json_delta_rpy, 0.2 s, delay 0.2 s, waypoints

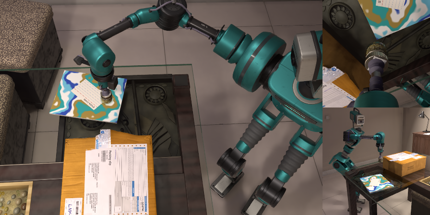R 430 -498 175, 0 1 -100, -93 -38 0, 0. Camera 846 44 1158, -43 -32 -85, -65 76 4

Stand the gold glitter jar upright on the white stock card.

{"arm": {"position": {"x": -17.5, "y": -88.5, "z": -41.3}, "rotation": {"roll": -0.5, "pitch": -0.1, "yaw": 0.1}}}
